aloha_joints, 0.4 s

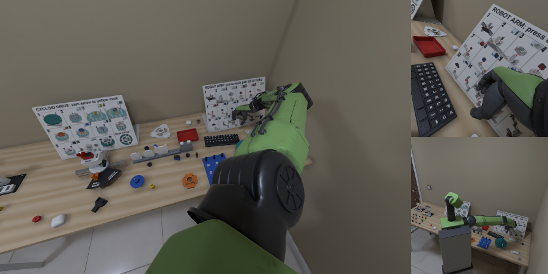R joints -53 83 45 41 103, 255 -720 89, 3 13 -99, 95 -31 -1, 44, tips 15 17 124, 24 76 125, 7 76 125, -10 40 66. Torso joints 743. Base. Head -58 50. Camera 91 -66 694, 34 -54 -77, -85 -53 0
[-0.920, 1.456, 0.781, 0.712, 1.789, 0.46, 0.015, 0.017, 0.124, 0.024, 0.076, 0.125, 0.007, 0.076, 0.125, -0.010, 0.040, 0.066, 0.743, 0.000, 0.000, 0.000, -1.011, 0.873]

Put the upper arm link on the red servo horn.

[-0.901, 1.331, 0.724, 0.613, 1.924, 0.46, 0.015, 0.017, 0.124, 0.024, 0.077, 0.125, 0.007, 0.077, 0.125, -0.010, 0.040, 0.066, 0.743, 0.000, 0.000, 0.000, -1.011, 0.873]
